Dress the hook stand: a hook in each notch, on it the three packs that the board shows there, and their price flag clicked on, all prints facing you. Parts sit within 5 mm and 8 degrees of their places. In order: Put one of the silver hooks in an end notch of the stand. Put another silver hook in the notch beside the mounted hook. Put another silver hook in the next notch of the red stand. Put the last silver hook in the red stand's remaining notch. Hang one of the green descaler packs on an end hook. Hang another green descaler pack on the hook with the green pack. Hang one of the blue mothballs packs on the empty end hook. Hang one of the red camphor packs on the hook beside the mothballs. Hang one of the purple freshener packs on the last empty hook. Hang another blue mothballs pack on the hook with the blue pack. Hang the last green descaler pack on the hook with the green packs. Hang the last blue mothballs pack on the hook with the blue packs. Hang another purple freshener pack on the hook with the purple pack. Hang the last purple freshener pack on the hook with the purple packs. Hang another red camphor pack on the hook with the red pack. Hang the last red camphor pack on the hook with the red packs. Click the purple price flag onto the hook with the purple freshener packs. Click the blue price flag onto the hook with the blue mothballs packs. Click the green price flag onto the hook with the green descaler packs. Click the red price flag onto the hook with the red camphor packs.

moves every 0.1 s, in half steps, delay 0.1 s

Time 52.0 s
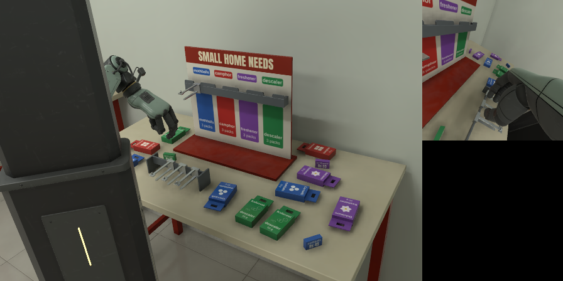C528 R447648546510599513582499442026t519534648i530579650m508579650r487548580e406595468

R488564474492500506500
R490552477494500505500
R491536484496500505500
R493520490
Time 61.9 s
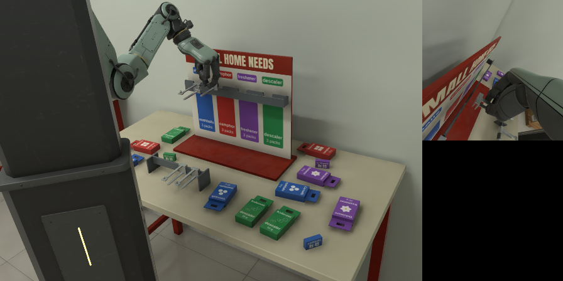C528 R488616576505600507581500442003t519543649i531565651m508566650r487552568e423586512

hold
hold
hold
hold
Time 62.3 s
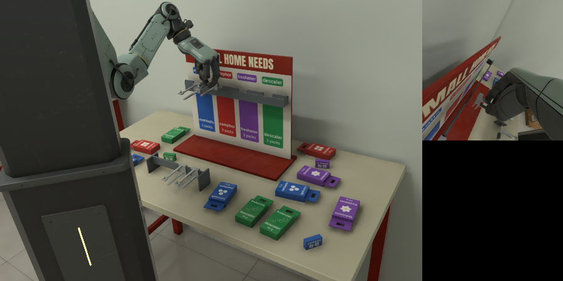C528 R488616576505600507581500442003t519543649i531565651m508566650r487552568e423587512

R499500498
hold
R502498503500500497500
R506498508500502497500
R507498510500504497500
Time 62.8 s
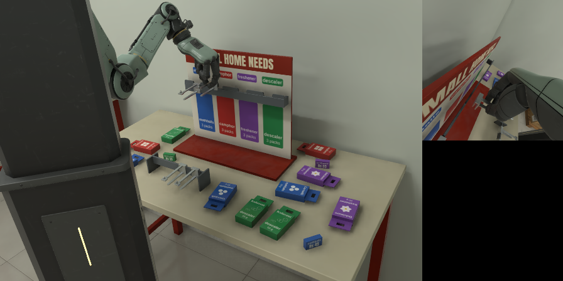C528 R488616576506600507581499442003t519543649i531565651m508566650r487552568e423587512

R507498510
R507498510503502498500
R506496508503504498500
R506496508502504496500
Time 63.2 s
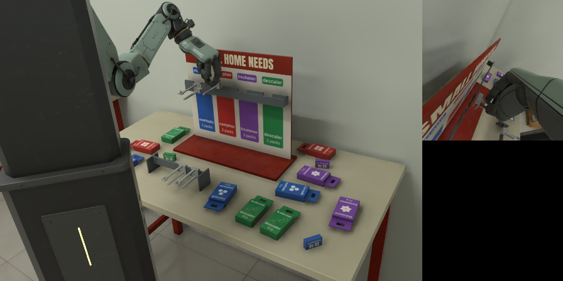C528 R490616578508599508580499440003t519543649i531565651m508566650r487552568e424586514

R506500508
R505502506
R505502506
R502506503
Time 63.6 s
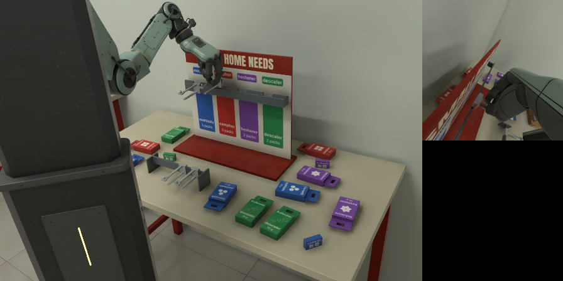C528 R491616580510599509579498439003t519543649i531565651m508566650r487552568e425585516

R500508500t500512497m500494497
R499508498
R499510498
R499510498
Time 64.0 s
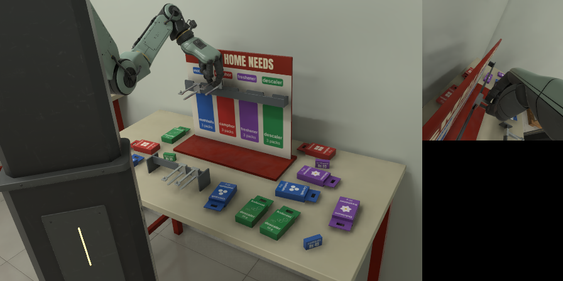C528 R492617580510599509579498439003t519543649i531564651m508566650r487552568e425585516

R500510500
R500512500
R500512500
R500510500
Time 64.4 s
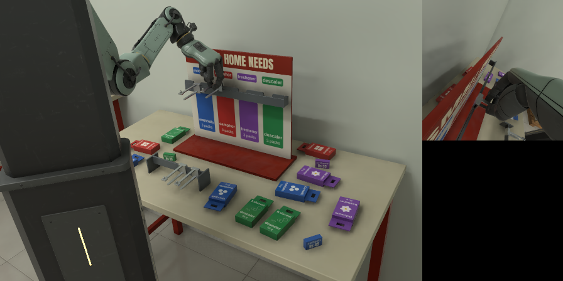C528 R492620580510599509579498439003t519543649i531564651m508566650r487552568e425585515

R500510500
R500510500t502513496i499494498
R500510500
R499510498
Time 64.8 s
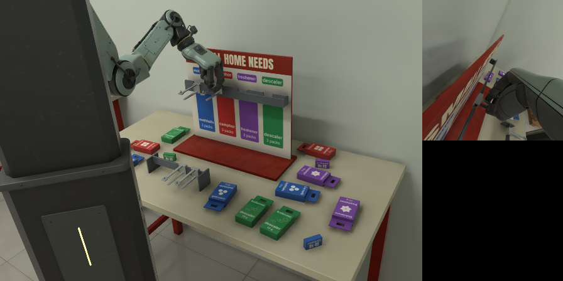C528 R492622580510599509579498439003t519543649i531564651m508566650r487552568e424585515

R499510498
R500508500
R500500500
hold
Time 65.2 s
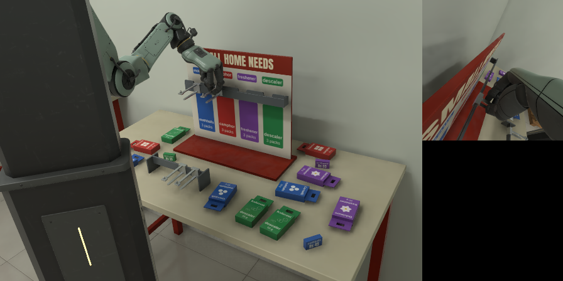C528 R491624580510599509579498439003t519543649i531565651m508566650r487552568e424586514

hold
hold
hold
hold
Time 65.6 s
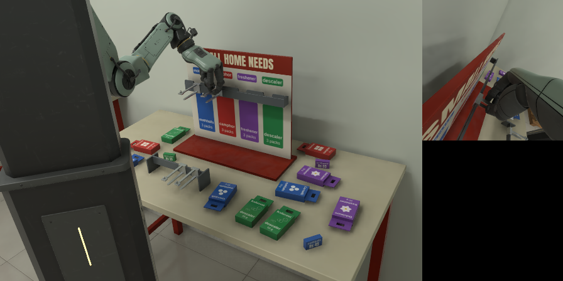C528 R492624580510599509579498439003t519543649i531565651m508566650r487552568e424586514

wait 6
R500500500
R498504501
R497506502
R498508501
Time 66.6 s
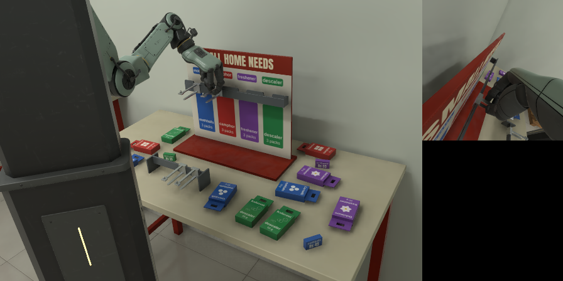C528 R491625580510599509579498439003t519543649i531565651m508566650r487552568e424586514

R500506500
hold
hold
Rt502509497i499495498m500496498
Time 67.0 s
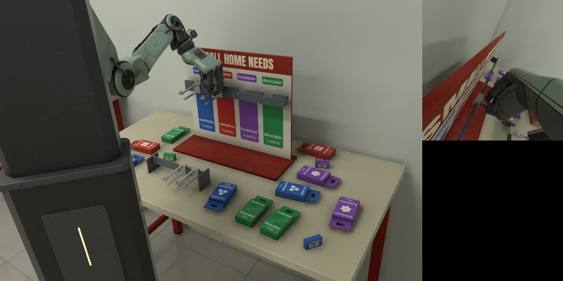C528 R491626581510599509579498439003t519543649i531565651m508566650r487552568e424586514

R500498500t500503499i500499499m500499499
R500496500t500499500i500501500m500501500
hold
Rt500499500i500501500m500501500
R500498500
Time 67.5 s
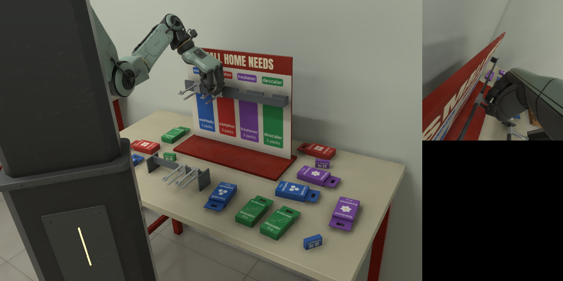C528 R491625581510599509579498439007t519541649i532566651m508567650r487552568e424586514

Rt500497500i500503500m500503500
Rt500494500i499508500m500507500r500498504
Rt500492500i499511500m500509500r500497507
Ri500509499m500508500r500497508
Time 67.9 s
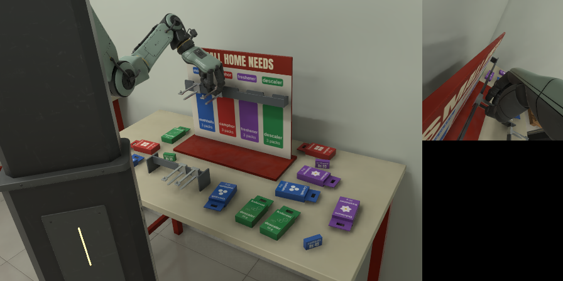C528 R491625581510599509579498439013t519538649i531570651m508571650r487551569e424586514

Rt501498499r500499506
Ri500502500r500500504
Rr500500503
hold
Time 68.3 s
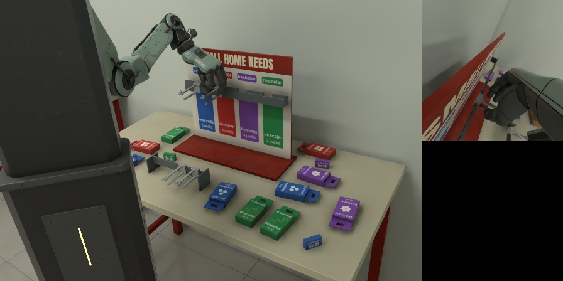C528 R491625581510599509579498439026t520533648i531579650m508579650r487548578e424586514

R499496498i500499500
R499482496t500504499i500497499m500498499r500500499
R496468491t500501501i500499500m500499500r500500501
R486466478503498500500t500501500i500498500m500499500r499500500
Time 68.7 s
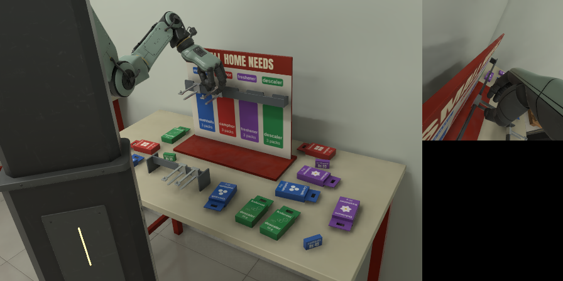C528 R491622580510599509579498439023t520535648i531577650m508578649r487548579e424586514

R474474465504498499500t500498500i500501500m500501500r500500501
R463488450506496498500t500499500m500500501
R457502442506496498500i500501500m500500501
R456508441506496498500
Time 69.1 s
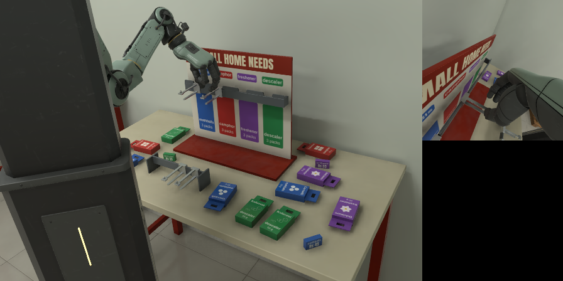C528 R485618571510599513581499441025t520534648i531578650m508578650r487548580e420589506

R458512447504496499500t500501500m500500499
R462524449502498499500
R464534452500498500500
R464540455497500502500
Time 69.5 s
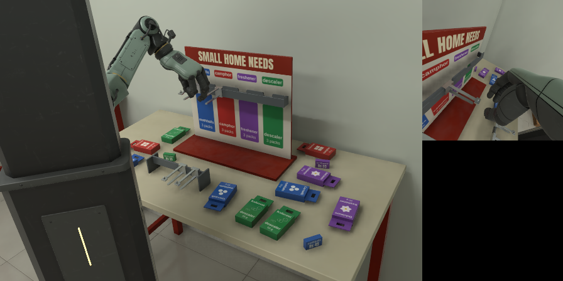C528 R476622559512598516582500443024t520535648i531578650m508578649r487548580e412594490

R462542456497500502500
R460542457497500502500
R462544456497500502500
R465548456497500502500
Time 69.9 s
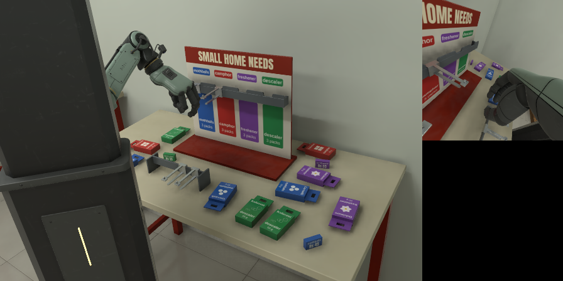C528 R467631550510598514582500443024t520535648i531578650m508578649r487548580e407595478

R467552460497500502500
R475558464495500504500
R480562470495500504500
R484564475495500504500
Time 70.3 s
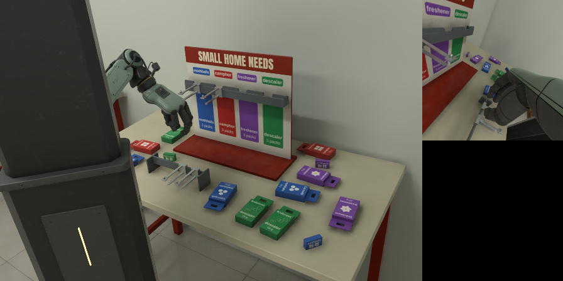C528 R460643541508599512582500443024t520535648i531578650m508578649r487548580e404594467

R486564475495500504500
R485564476496500505500
R482558476
R486546481497502502500
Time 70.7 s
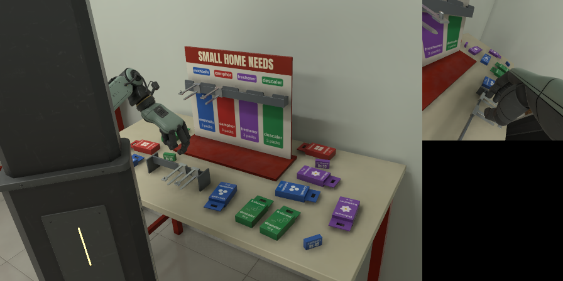C528 R457658535505600508582500443024t520535648i531578650m508578649r487548580e403594463

R490530487
R496514495
R499504498
R500500500
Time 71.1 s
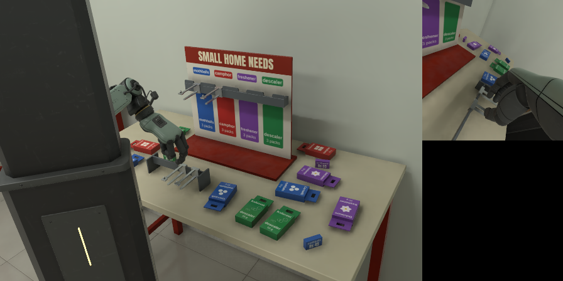C528 R455664533505600507582500442024t520535648i531578650m508578649r487548580e403594461

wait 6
R500502500t500499500
R500506500t500503500i500498500m500499500r500500499
R503510500t500501500i500499500
R503512500t499500500
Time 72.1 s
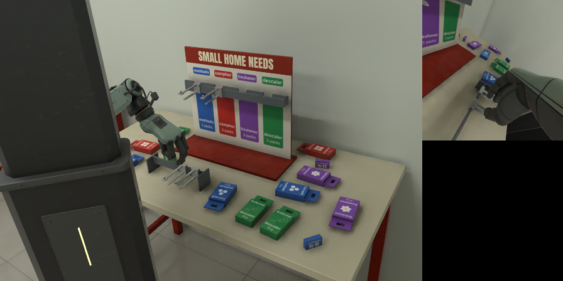C528 R455665533505600507582500442022t520536648i531577650m508577649r487548580e403594461

R500512500t500499500
R500510500t500499500r500500501
R500510500
R500510500
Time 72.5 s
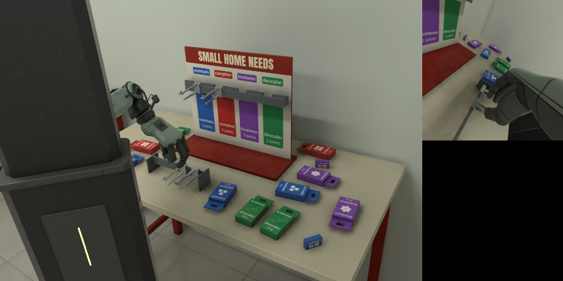C528 R455667533505600507582500442023t520535648i531577650m508577649r487548580e403594462

R500512500
R500512500
R501510502
R500510500
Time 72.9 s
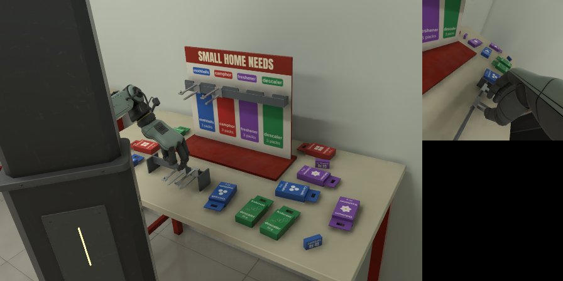C528 R455670533505600507582500442023t520535648i531577650m508577649r487548580e403594462

R499512498
R499512498
R500510500
R500512500500498500500
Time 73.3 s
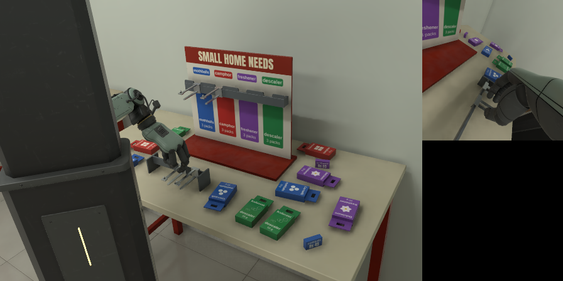C528 R455672533505600507582500442023t520535648i531577650m508577649r487548580e403594463

R500512500
R499512498
R500512500
R500508500
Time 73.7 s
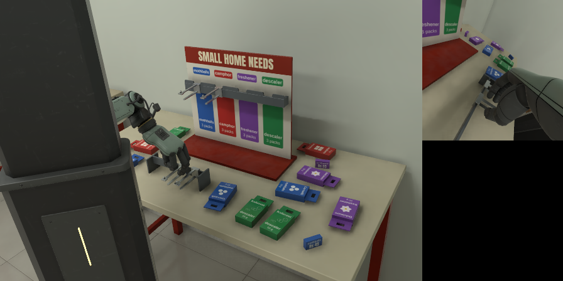C528 R455675533505600507582500443023t520535648i531577650m508577649r487548580e403594463

hold
hold
Rt500502500i500497500m500498500
Rt500504500i500495500m500496500
Rt500504500i500495500m500496500
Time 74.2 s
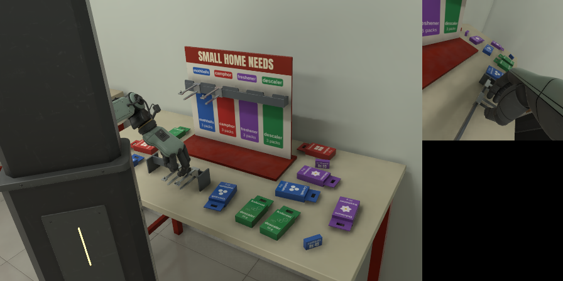C528 R455676533505600507582500443020t520536648i531575650m508576649r487548580e403594463

Rt500504500i500495500m500496500
Rt500504500i500495500m500496500
Ri500494500m500496500
Rt500504500i500494500m500496500
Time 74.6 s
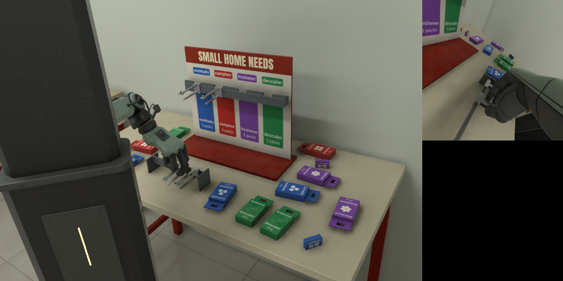C528 R455676533505600507582500443009t520541649i531568650m508570649r487548580e403594463

Rt500499500i500494500m500496500
Ri500499499m500496500
Rm500495500
Rt500502500i499496499m499500500
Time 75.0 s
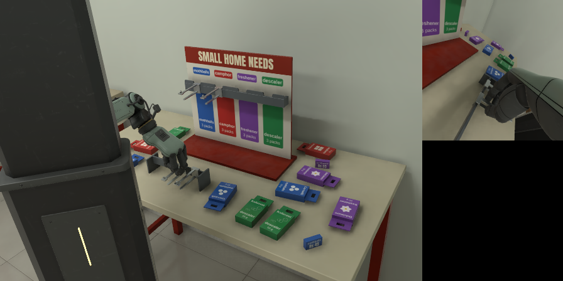C528 R455676533505600507582500443006t520540649i531565650m508565650r487548580e403594463

Rt500507498i499494499m500500499r500500498
Rt501511497i498492498m500498498r500500496
Rt501513496i498492497m500496497
Rm499496498r500500496
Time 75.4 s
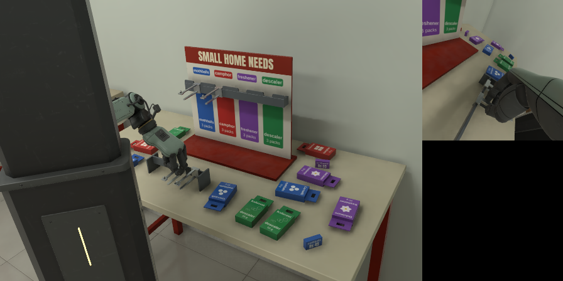C528 R455676533505600507582500443004t520542648i531564651m508565649r487548577e403594463

R500498500r500500497
R502492499t501511497r500500497
R502488499r500500497
R502486499
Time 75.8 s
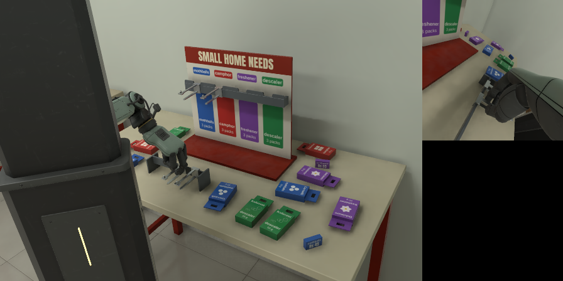C528 R455675533505600507582500443003t520542648i531564650m508565649r487548573e403594463

R502486499m500497499r500501497
R500488500
R500488500
R500488500r500501498
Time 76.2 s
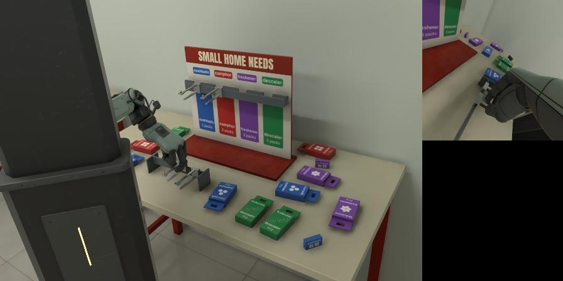C528 R455672533505600507582500443003t520542648i531564650m508565649r487549570e403594463

R500488500
R500488500
R500488500r499502499
R500488500
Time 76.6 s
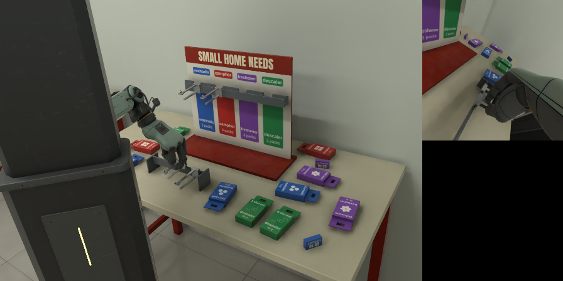C528 R456669533505600507582500443003t519542648i531563650m508565649r487550568e403594462

R500488500
R500488500
R498490501
R498490501
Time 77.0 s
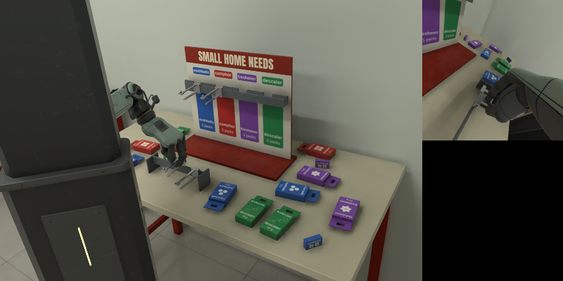C528 R455667533505600507582500443003t519542648i531563650m508565649r486552567e403594461

hold
hold
hold
R504484502502500499500
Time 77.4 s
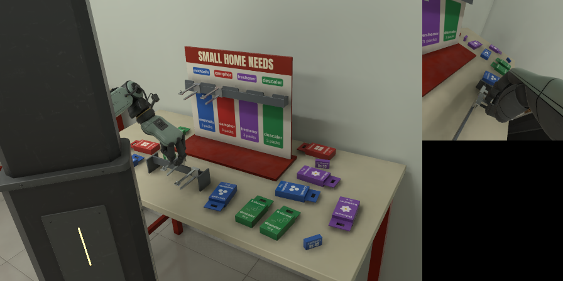C528 R455666533505600507582500443003t519542648i531563650m508565649r486552567e403594461

R509468506
R519450506502500499500
R529438506503500498500
R535434506
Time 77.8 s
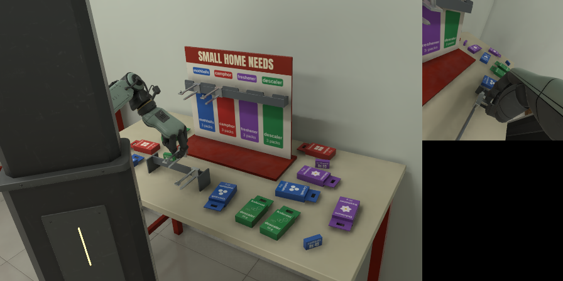C528 R459657534506599509582500443003t519542648i531563650m508565649r486552567e402594461

R540434507503500498500
R546440511
R548446514500500497500
R552448516500500497500
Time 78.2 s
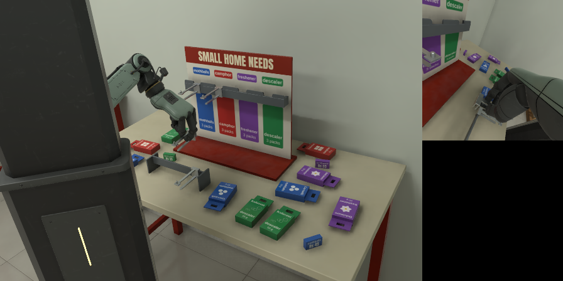C528 R468643536506599511582501443003t519542648i531563650m508565649r486552567e402594464

R556450518
R558452517502500496500i498494498m500495498
R558452514
R557454513
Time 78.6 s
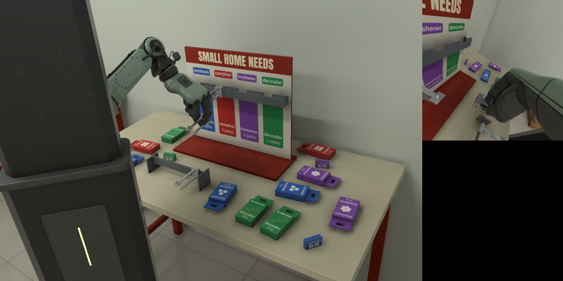C528 R482631540508599512582500443003t519542648i531564650m508565649r486552567e407595476

R555456517
R554460525
R554462535
R551468545498500501500
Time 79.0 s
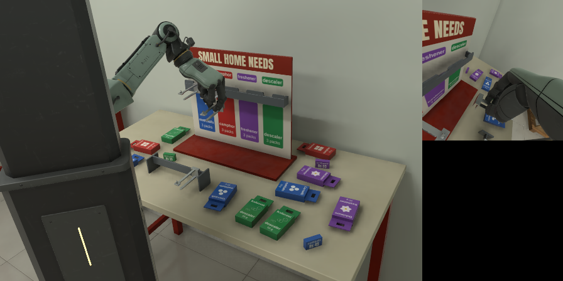C528 R493623544508599512582500443003t519542648i531564650m508565649r486552567e412594483

R550474550497500502500
R548478554494500502500
R545480556494502502500
R535486546
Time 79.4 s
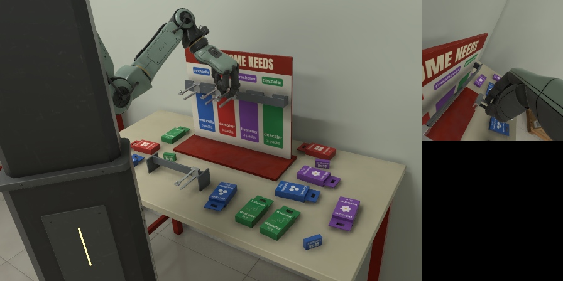C528 R504617555506599509582500443003t519542648i531564650m508565649r486552567e423591498

R525490534498500501500
R514494515
hold
hold
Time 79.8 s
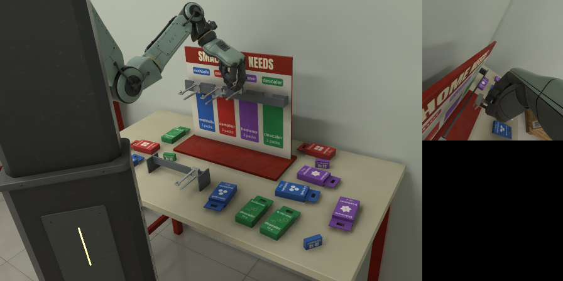C528 R509616561505600507582500442003t519542648i531564650m508565649r486552567e430587507

hold
hold
hold
hold
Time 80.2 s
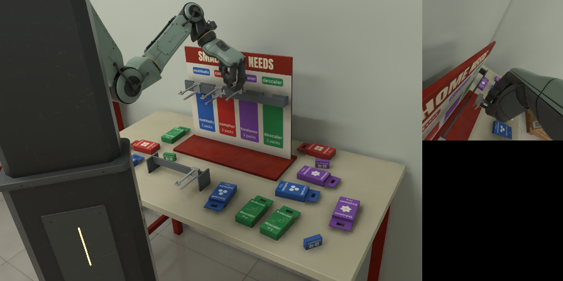C528 R509616561505600507582500443003t519542648i531564650m508565649r486552567e430587506

hold
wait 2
R501498504500502500500
R502498509502504499500
R504498512502504499500
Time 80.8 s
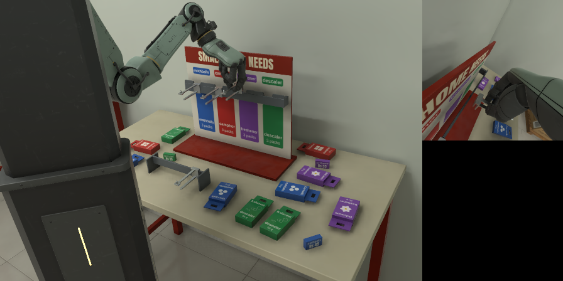C528 R509616561505600507581500442003t519542648i531564650m508565649r486552567e430587507

R506496511502504499500
R504496509503504500500
R502498509503504500500
R504498509502504499500
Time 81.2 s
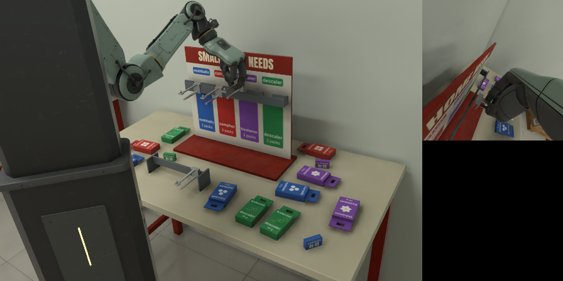C528 R510615564506599509580500439003t519542648i531564650m508565649r486552567e431586509

R504498509502504499500
R504500509
R506504508
R505508504
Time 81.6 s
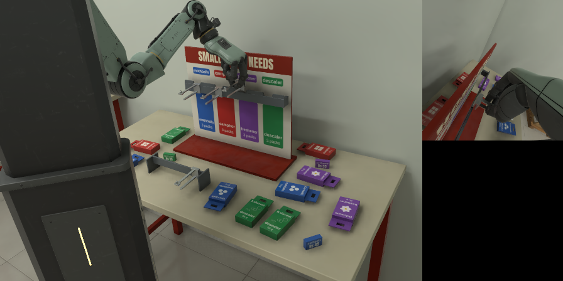C528 R511615566507599510578501437003t519542648i531564650m508565649r486552567e432585511

R502510499
R500510500t503511497i499495498m499495497
R498508501
R498508501
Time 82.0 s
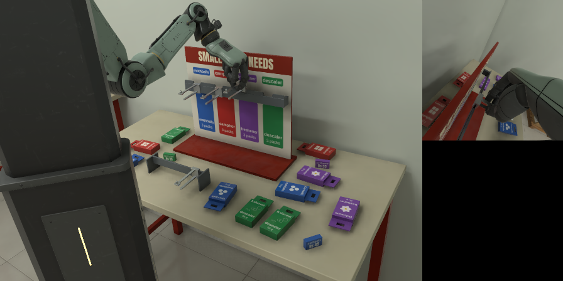C528 R512617566507599510578501437003t519542648i531564650m508565649r486552567e433585511

R500510500
R500512500
R500498500
Rt500509497i499494498m500498499
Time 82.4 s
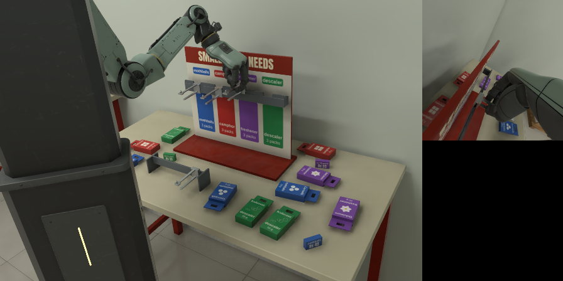C528 R512619566507599510578501437001t520544648i531563650m507563648r486552567e432585510

hold
Rt499504499
hold
Rt500505499
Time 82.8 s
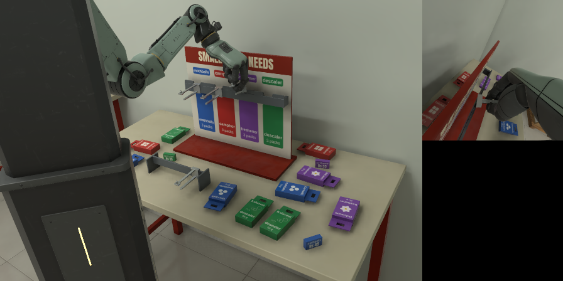C528 R512618567507599510578501437000t520548647i531562650m507561647r486552567e432585510

R500500503m500499501
Ri499495499
Rm500499500
Rt500506498i499494498m500499499
